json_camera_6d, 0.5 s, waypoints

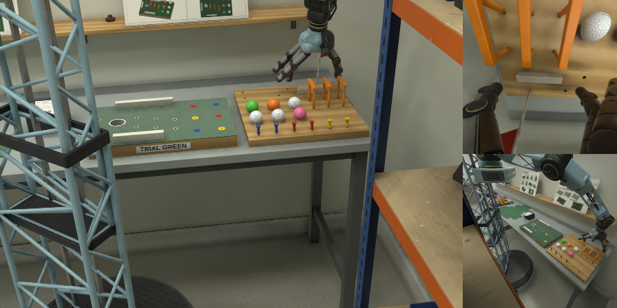R 281 -272 1993, 1 77 64, -99 9 -9, 146, tips 0 -86 176, 30 124 157, 0 83 178, -30 125 157. Base. Camera 832, -3 -87 -50
{"arm": {"position": [0.281, -0.272, 1.993], "rotation": [0.124, 0.633, -0.764, -0.992, 0.086, -0.090], "gripper": 0.146, "thumb": [0.000, -0.086, 0.176], "index": [0.030, 0.124, 0.157], "middle": [0.000, 0.083, 0.178], "ring": [-0.030, 0.125, 0.157]}, "base": [0.000, 0.000, 0.000]}

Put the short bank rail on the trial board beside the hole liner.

{"arm": {"position": [0.282, -0.237, 2.013], "rotation": [0.122, 0.635, -0.763, -0.993, 0.083, -0.089], "gripper": 0.119, "thumb": [0.000, -0.072, 0.176], "index": [0.030, 0.125, 0.157], "middle": [0.000, 0.068, 0.178], "ring": [-0.030, 0.124, 0.157]}, "base": [0.000, 0.000, 0.000]}
